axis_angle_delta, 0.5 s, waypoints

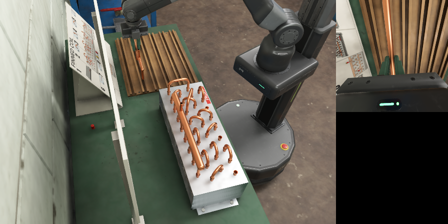R 544 -391 94, 0 1 -100, -93 36 0, 12. Base. Camera 1034 532 926, -37 -50 -78, -81 58 1

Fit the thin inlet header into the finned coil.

position: 1.1 15.4 11.2; rotation: 0.73 -0.39 -0.56 7.4; gripper: 0.0
base: 0.0 0.0 0.0
